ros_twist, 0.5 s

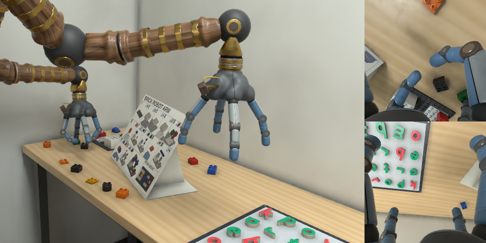R 631 26 268, 0 0 -100, 0 100 0, 195, tips 0 -110 179, 109 0 179, 0 109 179, -109 0 179. L 159 630 52, 8 -22 -97, -94 -35 0, 29, tips 0 24 163, 146 0 157, 0 -24 163, -146 0 157. Base. Camera 429 -851 540, 10 96 -25, 99 -9 5

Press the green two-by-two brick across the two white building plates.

right_twist: {linear: {x: 0.000, y: 0.000, z: 0.000}, angular: {x: 0.00, y: 0.00, z: 0.00}}
right_gripper: {position: 0.195}
right_thumb: {thumb_x: 0.000, thumb_y: 0.000, thumb_z: 0.000}
right_index: {index_x: 0.000, index_y: 0.000, index_z: 0.000}
right_middle: {middle_x: 0.000, middle_y: 0.000, middle_z: 0.000}
right_ring: {ring_x: 0.000, ring_y: 0.000, ring_z: 0.000}
left_twist: {linear: {x: 0.028, y: 0.000, z: 0.001}, angular: {x: 0.00, y: 0.00, z: 0.00}}
left_gripper: {position: 0.029}
left_thumb: {thumb_x: 0.000, thumb_y: 0.000, thumb_z: 0.000}
left_index: {index_x: 0.000, index_y: 0.000, index_z: 0.000}
left_middle: {middle_x: 0.000, middle_y: 0.000, middle_z: 0.000}
left_ring: {ring_x: 0.000, ring_y: 0.000, ring_z: 0.000}
cmd_vel: {linear: {x: 0.000, y: 0.000}, angular: {z: 0.000}}
